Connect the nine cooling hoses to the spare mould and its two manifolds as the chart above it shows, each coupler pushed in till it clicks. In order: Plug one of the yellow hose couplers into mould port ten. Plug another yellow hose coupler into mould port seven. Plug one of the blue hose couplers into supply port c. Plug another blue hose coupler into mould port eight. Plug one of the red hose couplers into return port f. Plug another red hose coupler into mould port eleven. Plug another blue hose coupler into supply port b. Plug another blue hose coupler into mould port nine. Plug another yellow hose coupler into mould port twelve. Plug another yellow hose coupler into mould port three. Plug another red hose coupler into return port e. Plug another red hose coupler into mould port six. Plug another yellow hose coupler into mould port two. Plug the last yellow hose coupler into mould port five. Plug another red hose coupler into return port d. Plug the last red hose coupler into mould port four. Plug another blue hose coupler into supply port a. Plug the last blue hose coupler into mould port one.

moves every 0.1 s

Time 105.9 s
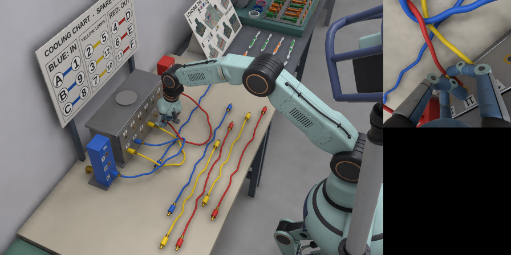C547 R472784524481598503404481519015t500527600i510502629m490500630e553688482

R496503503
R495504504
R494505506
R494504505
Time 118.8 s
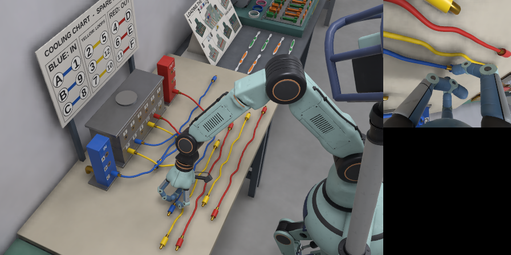C547 R484788435478594474457467416026t500528602i516509632m485509632e560668451

R501512500
R500507500
R500504500t500500499
hold
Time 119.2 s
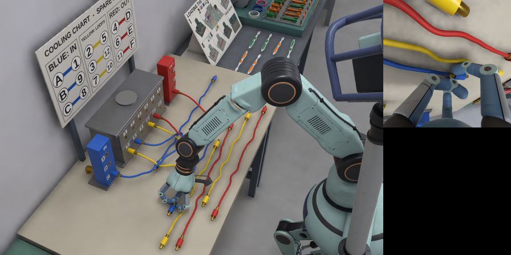C547 R484792435478594474457467416026t500528602i516509632m485509632e558669451

R500500500
hold
Rt500500501i491495502m509495502
Ri490494499m510494499
Ri486491488m514491488
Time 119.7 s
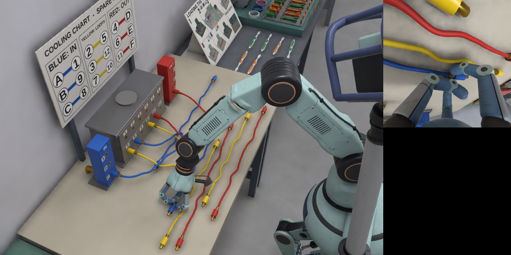C547 R484792435478594474457467416020t500529602i511507634m489506634e558669451

Rt500500501i485491487m515491487
Rm514494489
Rt500500499i486498493m513498493
Rm513500493
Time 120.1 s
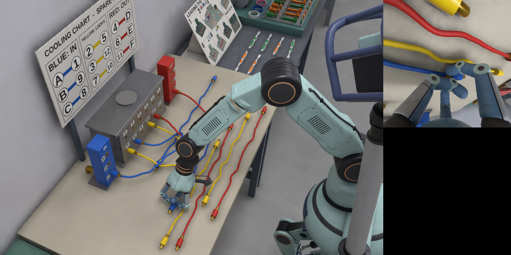C547 R484792435478594474457467416016t500528602i510500630m490500630e558669451

Ri487500493
hold
hold
R499486501499501499500
R498471500497501499500
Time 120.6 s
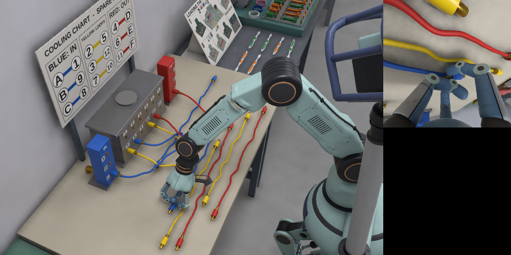C547 R484790436478594474456467417016t500528601i510500631m490500631e559669451

R495459498496501499500
R490453495496502499500
R481451491495504499500
R472453488495506499500
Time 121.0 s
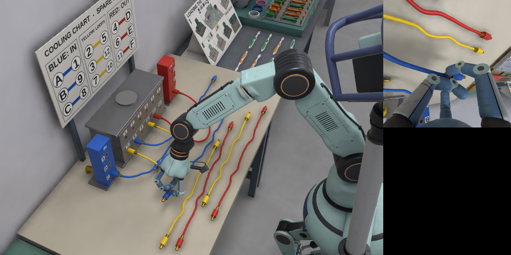C547 R480770433478592469452462421016t500528601i510500631m490500631e565663450

R462462484495508500500
R455471481496510502500
R452480482497515502500
R452483488497521502500
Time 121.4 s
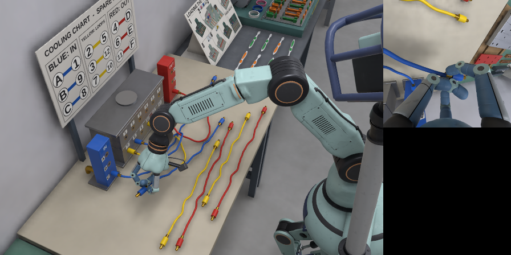C547 R461756426472591468440458432016t500528601i510500631m490500631e559668447

R464488498498525502500
R477493508500527502500
R489496515501527501500
R495498519500527500500
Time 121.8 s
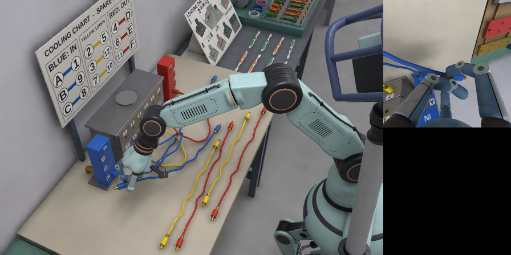C547 R450753427462590478422456456016t500528601i510500631m490500631e557670445

R501501522500527500500
R504503524501527499500
R505503525501527498500
R504504525501528498500
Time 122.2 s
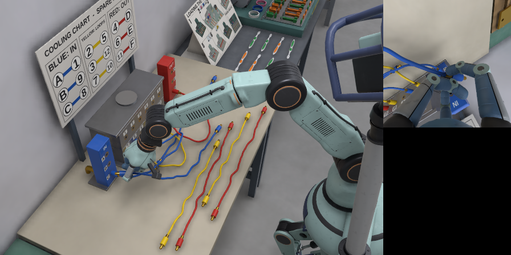C547 R450753437457590495410457490016t500528601i510500631m490500631e559668445

R502507524500528497500
R499511522500526497500
R491520518500522496500
R484528514499518496500
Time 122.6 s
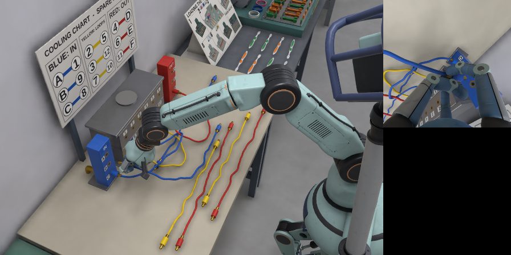C547 R449759449464592512412462530016t500528601i510500631m490500631e554673445

R484529510499510497500
R489524507500504499500
R495514503
hold
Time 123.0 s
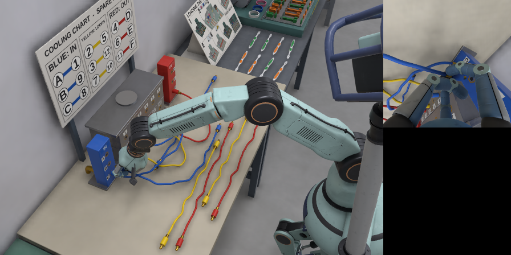C547 R444769452468594515415465539016t500528601i510500631m490500631e546682445

hold
hold
R495498501
R491497502
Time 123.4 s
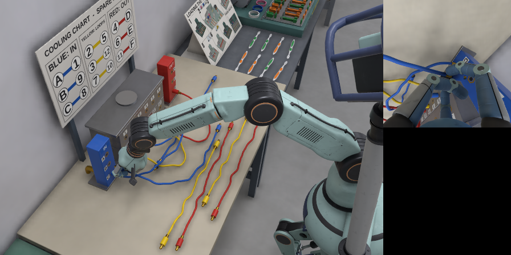C547 R444769452468593515415464538016t500528601i510500631m490500631e546682445

R490498502
R492498502
R496499502
hold
